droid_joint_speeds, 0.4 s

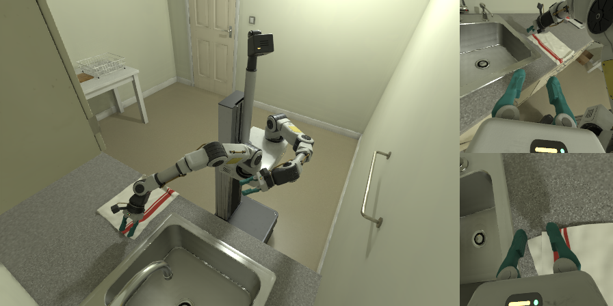R joints 100 53 -31 69 71 41 109, -190 -764 961, 0 -67 -74, -100 0 0, 32. L joints -32 84 103 59 143 -59 -56, 156 -417 1113, -72 -60 -35, -65 76 4, 36. Torso joints 621. Camera 415 -995 1837, -38 66 -65, 85 52 3

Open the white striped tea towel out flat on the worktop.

[0.08, 0.04, 0.10, 0.06, 0.12, -0.04, -0.14, 0.62, 0.00, 0.00, 0.00, 0.00, 0.00, 0.00, 0.00, 0.50, 0.000]
